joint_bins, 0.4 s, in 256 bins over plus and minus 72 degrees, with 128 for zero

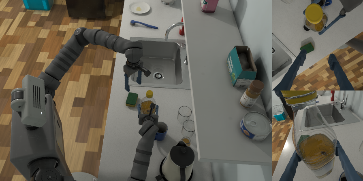R joints 59 21 -50 99 -125 68 -31, 591 106 166, 27 83 -48, 95 -31 0, 88. L joints 124 36 -100 90 -106 124 -55, 522 187 299, 1 0 -100, -91 -41 0, 66. Camera 276 -660 1338, 19 60 -78, 96 -26 3

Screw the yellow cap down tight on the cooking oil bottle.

132 116 128 108 105 124 146 161 127 143 130 139 121 133 186 136
